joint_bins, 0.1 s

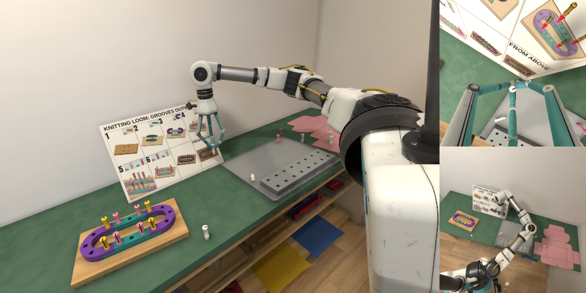R joints 110 60 -85 87 -87 103 -38, 592 -337 908, 0 -1 -100, -42 -91 1, 7, tips 0 -11 198, 8 5 199, -9 5 199. Torso joints 205. Base. Camera 159 288 1271, 48 -76 -44, -87 -49 -11

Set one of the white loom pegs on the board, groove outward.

128 117 128 127 129 127 132 0 128 128 128 128 128 128 128 128 128 129 128 128 128
